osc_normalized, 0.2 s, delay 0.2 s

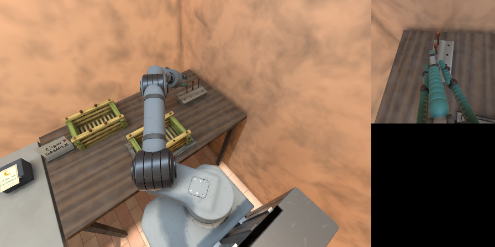R 690 -379 143, 26 -71 -66, -70 -60 38, 34. Base. Camera -1 125 858, 48 -35 -80, -59 -80 0

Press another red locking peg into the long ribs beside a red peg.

[0.010, -0.038, -0.030, 0.000, 0.000, 0.000, 0.50, 0.000, 0.000, 0.000]
